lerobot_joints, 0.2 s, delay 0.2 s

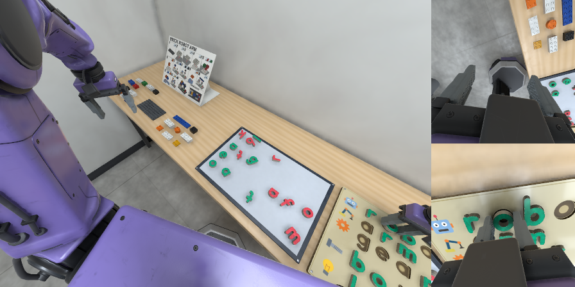R joints 157 43 -32 103 -21 -43 12, 371 -553 25, 0 0 -100, -39 -92 0, 35. L joints 165 -9 -44 109 41 -78 7, 380 460 269, 0 0 -100, 57 -82 0, 94. Torso joints 705. Base. Camera 120 22 603, 56 18 -81, 31 -95 0
{"right_j1.pos": 156.6, "right_j2.pos": 43.2, "right_j3.pos": -31.9, "right_j4.pos": 102.7, "right_j5.pos": -21.5, "right_j6.pos": -42.9, "right_j7.pos": 12.0, "right_grip.pos": 37, "left_j1.pos": 164.6, "left_j2.pos": -8.7, "left_j3.pos": -44.2, "left_j4.pos": 109.4, "left_j5.pos": 40.7, "left_j6.pos": -78.3, "left_j7.pos": 6.8, "left_grip.pos": 100, "t1.pos": 704.7, "forward.pos": 0.0, "left.pos": 0.0, "turn_left.pos": 0.0}

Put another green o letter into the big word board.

{"right_j1.pos": 155.3, "right_j2.pos": 43.8, "right_j3.pos": -31.3, "right_j4.pos": 102.3, "right_j5.pos": -21.9, "right_j6.pos": -42.1, "right_j7.pos": 11.9, "right_grip.pos": 31, "left_j1.pos": 164.6, "left_j2.pos": -8.7, "left_j3.pos": -44.2, "left_j4.pos": 109.4, "left_j5.pos": 40.7, "left_j6.pos": -78.3, "left_j7.pos": 6.8, "left_grip.pos": 100, "t1.pos": 704.7, "forward.pos": 0.0, "left.pos": 0.0, "turn_left.pos": 0.0}
